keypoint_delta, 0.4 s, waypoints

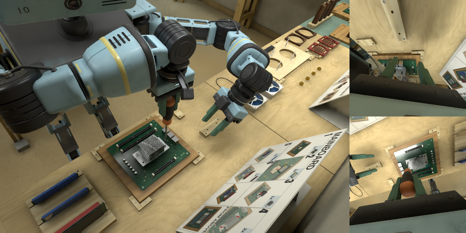R 22 499 470, 0 100 2, -80 1 -60, 29. L 168 628 524, -50 85 -19, 36 0 -93, 53. Base. Camera 721, 6 75 66, 100 -8 0

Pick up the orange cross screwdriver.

R499504499478500483524500517 L500500500 B500500500
